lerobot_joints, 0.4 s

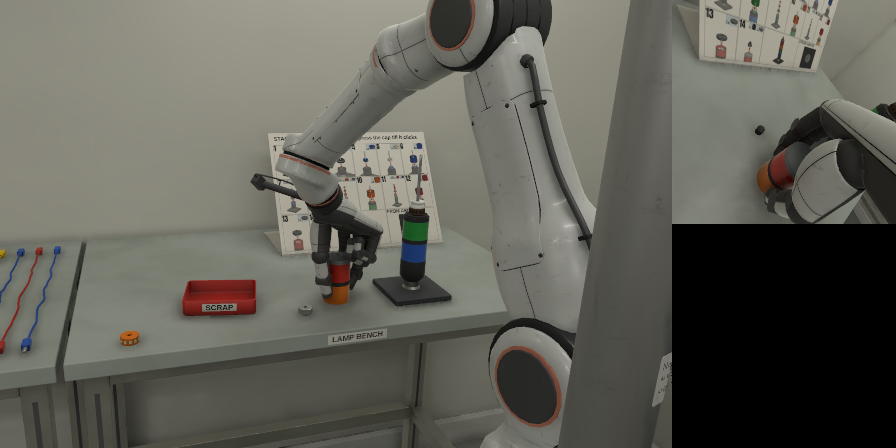R joints 3 19 107 -63 57 82, 636 -146 36, 0 0 -100, 35 -94 0, 42, tips 21 35 176, 33 99 177, 9 98 177, -15 61 79, -31 59 72. Torso joints 389. Camera -215 487 461, 77 -57 -28, -58 -81 4
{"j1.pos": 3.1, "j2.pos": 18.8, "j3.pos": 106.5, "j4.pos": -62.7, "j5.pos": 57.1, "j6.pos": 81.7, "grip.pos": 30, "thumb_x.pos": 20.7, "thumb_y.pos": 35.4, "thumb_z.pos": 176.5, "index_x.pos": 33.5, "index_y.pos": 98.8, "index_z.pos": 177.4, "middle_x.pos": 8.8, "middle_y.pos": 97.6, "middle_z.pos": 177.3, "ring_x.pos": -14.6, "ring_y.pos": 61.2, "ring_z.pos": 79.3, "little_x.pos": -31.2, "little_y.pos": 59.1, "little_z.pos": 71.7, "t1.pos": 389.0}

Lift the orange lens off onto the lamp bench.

{"j1.pos": 3.1, "j2.pos": 18.8, "j3.pos": 106.5, "j4.pos": -62.7, "j5.pos": 57.1, "j6.pos": 81.7, "grip.pos": 32, "thumb_x.pos": 20.7, "thumb_y.pos": 34.4, "thumb_z.pos": 176.5, "index_x.pos": 33.7, "index_y.pos": 99.9, "index_z.pos": 177.4, "middle_x.pos": 8.8, "middle_y.pos": 98.7, "middle_z.pos": 177.4, "ring_x.pos": -15.0, "ring_y.pos": 61.6, "ring_z.pos": 79.0, "little_x.pos": -30.6, "little_y.pos": 59.1, "little_z.pos": 71.7, "t1.pos": 388.9}
